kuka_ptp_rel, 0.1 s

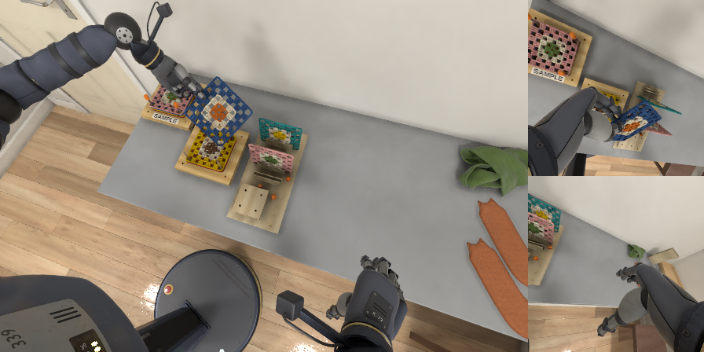R joints 53 74 -51 139 54 -81 61, 432 -263 307, 0 0 -100, 100 0 0, 96, tips 15 -12 123, 21 106 124, 4 106 125, -13 107 122, -28 104 102. L joints 51 62 -49 86 93 -73 94, 569 314 248, 5 -88 -47, -32 -46 83, 1, tips 15 -37 124, 24 -53 125, 5 -53 125, -10 -43 56, -22 -42 51. Torso joints 788. Base. Camera 368 -139 794, 23 27 -93, 67 -74 -5

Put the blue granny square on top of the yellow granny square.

R: PTP_REL {A1 -0.03, A2 0.03, A3 -0.01, A4 -0.07, A5 0.01, A6 0.09, A7 -0.05}
L: PTP_REL {A1 -5.71, A2 1.96, A3 1.20, A4 -0.09, A5 5.79, A6 4.09, A7 -0.56}
L: GRIP(0.0)
